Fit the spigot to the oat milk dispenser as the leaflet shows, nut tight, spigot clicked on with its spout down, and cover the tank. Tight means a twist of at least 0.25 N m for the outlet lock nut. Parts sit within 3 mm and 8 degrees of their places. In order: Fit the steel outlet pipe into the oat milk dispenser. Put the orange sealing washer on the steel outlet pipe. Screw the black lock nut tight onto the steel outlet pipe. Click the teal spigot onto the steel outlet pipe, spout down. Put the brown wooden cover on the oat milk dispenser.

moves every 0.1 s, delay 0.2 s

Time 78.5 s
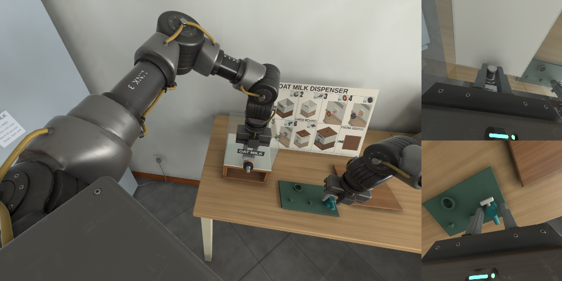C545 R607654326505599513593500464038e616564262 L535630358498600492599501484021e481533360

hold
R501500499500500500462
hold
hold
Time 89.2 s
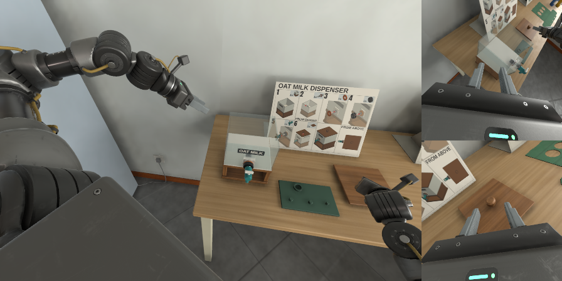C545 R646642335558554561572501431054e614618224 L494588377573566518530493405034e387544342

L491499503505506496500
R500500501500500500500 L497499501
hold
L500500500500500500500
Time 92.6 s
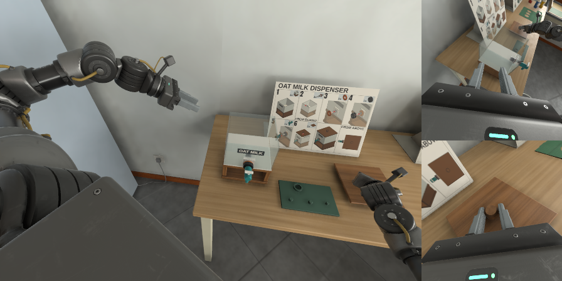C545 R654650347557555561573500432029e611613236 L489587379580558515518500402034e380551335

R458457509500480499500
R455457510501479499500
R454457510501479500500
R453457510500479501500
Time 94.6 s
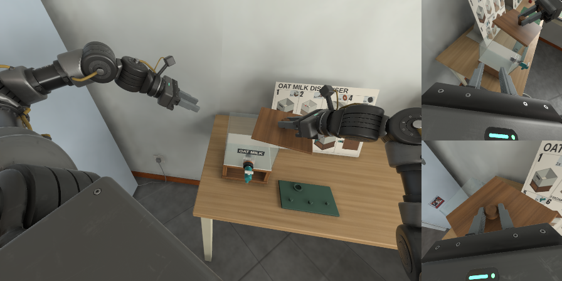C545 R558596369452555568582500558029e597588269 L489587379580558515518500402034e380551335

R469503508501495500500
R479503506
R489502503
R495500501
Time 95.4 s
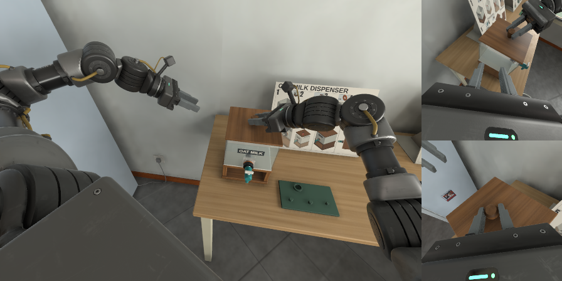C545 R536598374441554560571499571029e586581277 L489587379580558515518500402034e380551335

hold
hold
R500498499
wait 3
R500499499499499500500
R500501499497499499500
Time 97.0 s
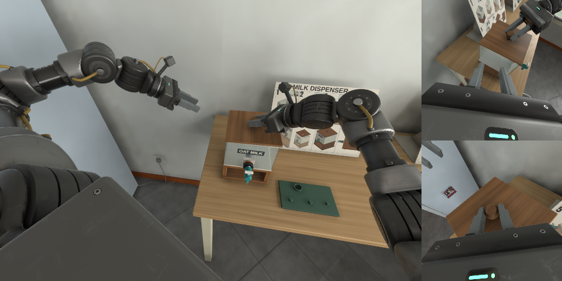C545 R536600375441558556570502572029e585577278 L489588379580558515518500402034e380552335

R500501499502500501500
R501503497503500502500
R501503497
R501503498502499501500
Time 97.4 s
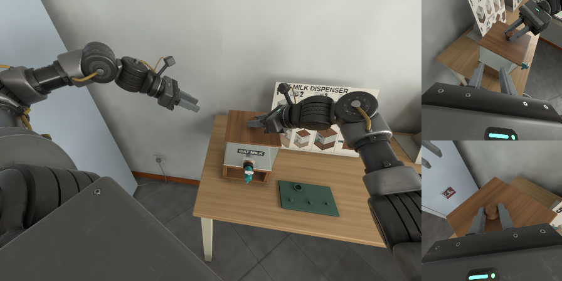C545 R536601375441557557570501571029e585578278 L489588379580558515518500402034e380551335

R501502499501499501500
hold
hold
hold
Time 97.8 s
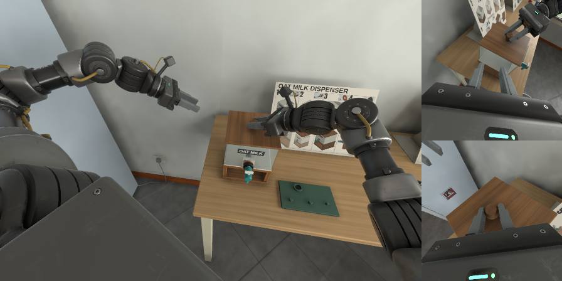C545 R536602375440555558570500572029e586581276 L489588379580558515518500402034e380552335

R500501499499500500521
hold
hold
hold
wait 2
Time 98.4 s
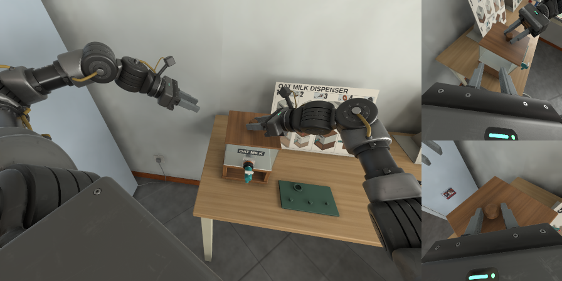C545 R536603374440555558570500572047e586581277 L489588379580558515518500402034e380552335

R501499499
R504496496
R508493492
R514487487
R520481481e524500489
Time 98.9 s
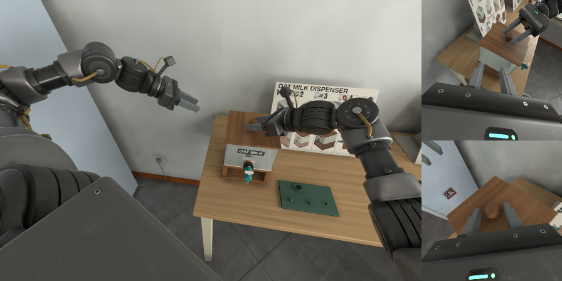C545 R537602374440556558570501572050e587581276 L489588379580558515518500402034e380552335

R525473477e533492486
R528470474500500500500e540484484
R526470475e537482484
R521474479e532481485
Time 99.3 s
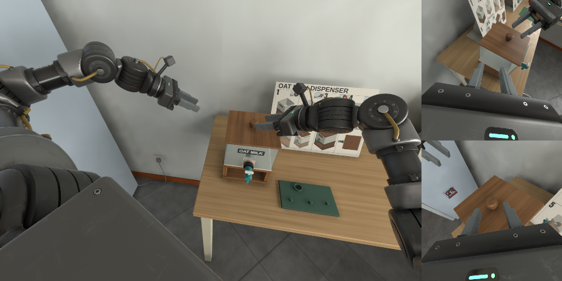C545 R544595367440555558570500572050e596580272 L489587379580557515518500402034e380551335

R513483487
R506491494
hold
hold
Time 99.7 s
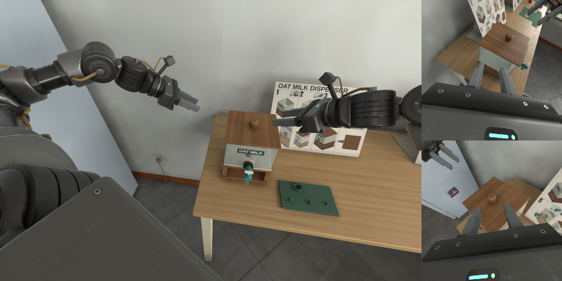C545 R552585359441555558570500571050e608573267 L489587379580558515518500402034e380552335

hold
hold
hold
hold
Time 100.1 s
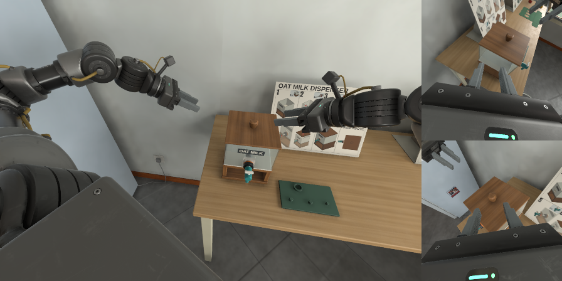C545 R553584358440556558570500572050e608573267 L489587379580558515518500402034e380551335

hold
hold
hold
hold
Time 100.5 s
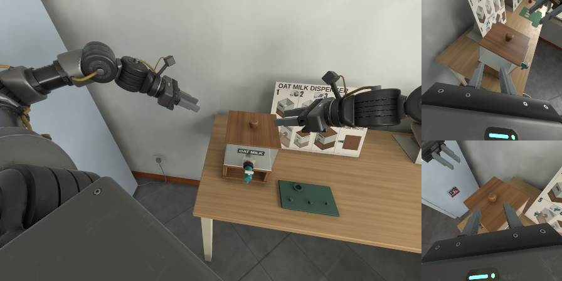C545 R552584358440556558570500572050e608573267 L489587379580558515518500402034e380551335

hold
hold
hold
hold
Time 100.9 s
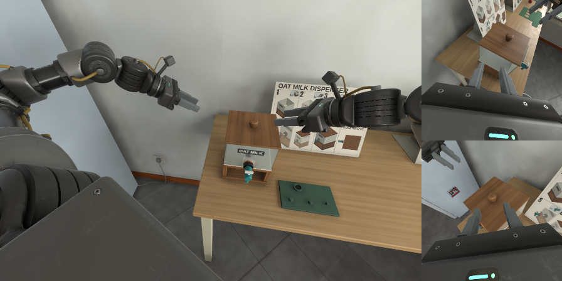C545 R552584358440555558570500572050e608573267 L489587379580558515518500402034e380551335

done
